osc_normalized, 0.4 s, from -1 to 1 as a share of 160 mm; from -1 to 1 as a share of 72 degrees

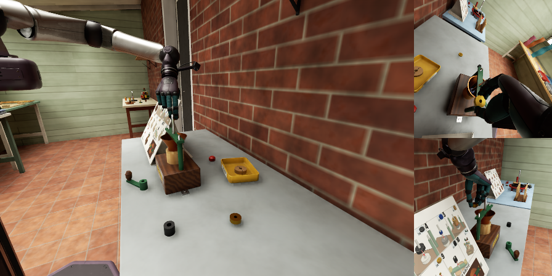R 487 -230 224, 1 1 -100, -67 -75 -2, 22, tips 16 26 124, 24 64 126, 6 63 125, -10 43 56, -22 42 51. Base. Camera 98 -793 348, 67 68 -31, 71 -71 -2

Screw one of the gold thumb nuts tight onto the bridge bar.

[-0.040, 0.042, -0.059, -0.003, 0.001, 0.084, 0.85, 0.000, 0.000, 0.000, 0.000, 0.000, 0.000, 0.001, 0.007, 0.004, 0.000, 0.000, 0.000, 0.000, 0.000, 0.000, 0.000, 0.000, 0.000]
